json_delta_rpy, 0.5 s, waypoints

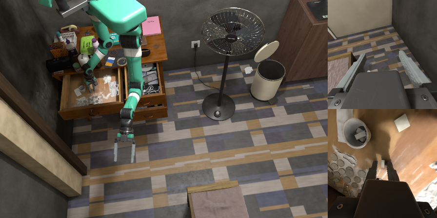R 212 -223 644, 15 -4 -99, -99 4 -15, 22. L 386 554 972, 64 60 -48, 69 -73 0, 80. Base. Camera 489 1157 2308, -29 -44 -85, -76 64 -7

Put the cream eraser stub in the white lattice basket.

{"right": {"position": {"x": -0.1, "y": 0.1, "z": -3.8}, "rotation": {"roll": 0.4, "pitch": 0.9, "yaw": 0.2}, "grip": 0.00}, "left": {"position": {"x": -0.2, "y": -0.2, "z": -0.6}}, "base": {"forward": 0.0, "left": 0.2, "turn_left": 0.0}}
